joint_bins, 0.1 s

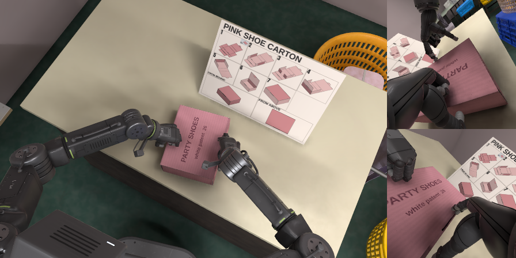R joints 39 51 -66 105 34 -53 54, 500 -183 93, -7 12 -99, 99 14 -5, 81, tips 13 -11 103, 20 90 104, 5 90 106, -8 34 56, -18 33 50. L joints 46 22 -70 79 69 -47 -30, 502 -21 67, 1 -4 -100, -28 96 -5, 17, tips 14 -6 94, 17 -35 53, 5 -37 62, -8 -34 56, -18 -33 50. Torso joints 761. Base. Camera 120 -180 1281, 35 8 -93, 22 -97 0

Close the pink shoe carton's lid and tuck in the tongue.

131 134 132 137 133 122 129 254 128 128 128 128 128 128 128 128 128 128 128 128 128 128 128 130 136 131 139 130 123 132 52 128 128 128 128 128 128 128 128 128 128 128 128 128 128 128 128 128 128 128
